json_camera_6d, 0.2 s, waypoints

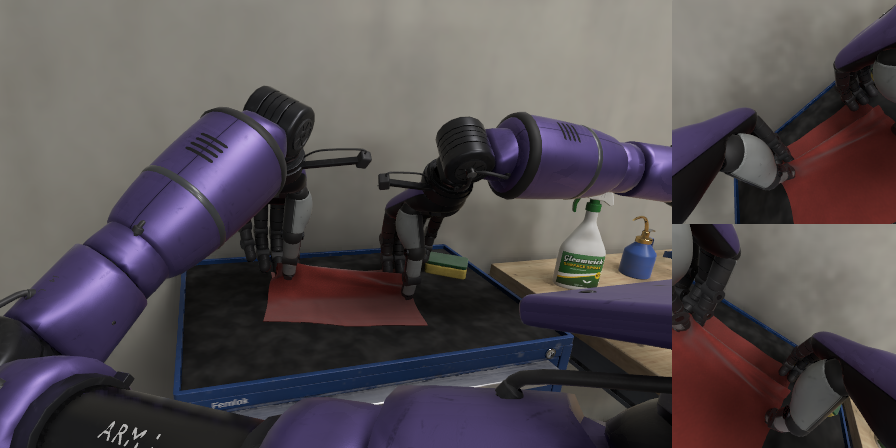R 139 112 956, -7 95 32, -17 -32 93, 80, tips 26 28 218, 37 136 220, 7 135 219, -22 134 213, -48 138 191. L -96 82 894, -4 95 32, 17 32 -93, 0, tips 26 -70 218, 36 -93 221, 7 -88 219, -22 -88 213, -48 -92 191. Camera 431, 5 -95 -32
{"right": {"position": [0.139, 0.112, 0.956], "rotation": [-0.982, -0.011, -0.187, -0.173, -0.324, 0.930], "gripper": 0.080, "thumb": [0.026, 0.028, 0.218], "index": [0.037, 0.136, 0.220], "middle": [0.007, 0.135, 0.219], "ring": [-0.022, 0.134, 0.213], "little": [-0.048, 0.138, 0.191]}, "left": {"position": [-0.096, 0.082, 0.894], "rotation": [0.985, -0.022, 0.173, 0.171, 0.322, -0.931], "gripper": 0.000, "thumb": [0.026, -0.070, 0.218], "index": [0.036, -0.093, 0.221], "middle": [0.007, -0.088, 0.219], "ring": [-0.022, -0.088, 0.213], "little": [-0.048, -0.092, 0.191]}}

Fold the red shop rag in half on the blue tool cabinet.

{"right": {"position": [0.138, 0.115, 0.960], "rotation": [-0.981, -0.008, -0.195, -0.182, -0.324, 0.929], "gripper": 0.148, "thumb": [0.027, -0.012, 0.215], "index": [0.037, 0.176, 0.216], "middle": [0.007, 0.173, 0.217], "ring": [-0.022, 0.156, 0.214], "little": [-0.048, 0.163, 0.189]}, "left": {"position": [-0.096, 0.082, 0.895], "rotation": [0.985, -0.022, 0.173, 0.171, 0.321, -0.931], "gripper": 0.000, "thumb": [0.029, -0.098, 0.208], "index": [0.035, -0.075, 0.214], "middle": [0.007, -0.083, 0.216], "ring": [-0.022, -0.088, 0.213], "little": [-0.048, -0.093, 0.191]}}
